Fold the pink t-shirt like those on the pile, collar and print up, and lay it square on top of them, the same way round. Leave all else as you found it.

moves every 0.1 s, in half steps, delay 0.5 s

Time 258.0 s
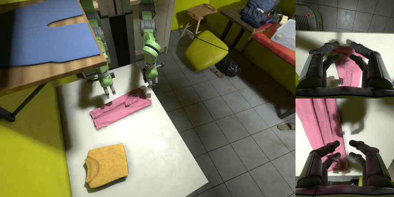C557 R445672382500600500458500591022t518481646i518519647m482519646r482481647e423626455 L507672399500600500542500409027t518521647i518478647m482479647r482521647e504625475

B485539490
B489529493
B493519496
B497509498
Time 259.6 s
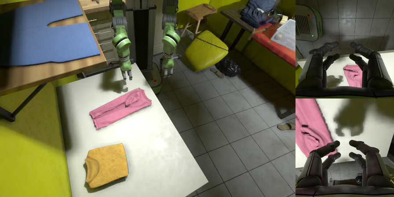C557 R465672406500600500473500596022t518481646i518519647m482519646r482481647e455626480 L529672412500600500527500404027t518521647i518478647m482479647r482521647e538625487

B535549441
B537551437
B540554434
B541555431
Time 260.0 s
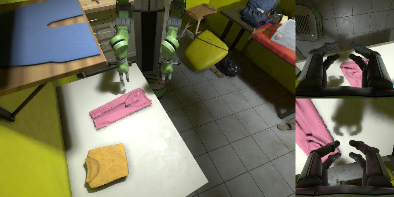C557 R461672402500600500486500599022t518481646i518519647m482519646r482481647e461626478 L526672400500600500514500401027t518521647i518478647m482479647r482521647e544625474

B543558429
B544559427
B546561425
B546561423
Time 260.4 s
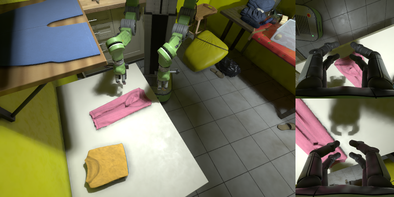C557 R457672398500600500504500600022t518481646i518519647m482519646r482481647e470626472 L520672385500600500496500400027t518521647i518478647m482479647r482521647e551625454

B547562422
B547563422
B547563422
B547563422
